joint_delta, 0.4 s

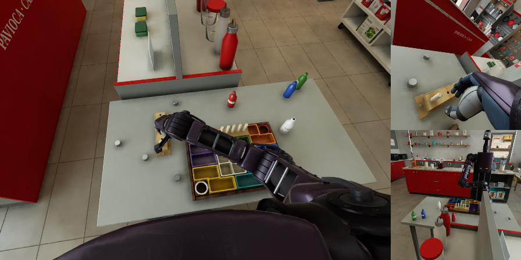R joints 27 17 -57 108 14 -75 32, 429 53 117, 0 0 -100, 86 51 0, 26, tips 12 20 105, 20 59 105, 5 59 105, -8 34 56, -18 32 50. Torso joints 846. Base. Camera 116 -10 699, 48 -7 -88, -15 -99 0

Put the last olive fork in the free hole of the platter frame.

R485461466407452570518501t500500500i499501500m500501500r500500500l500500499 B500500500
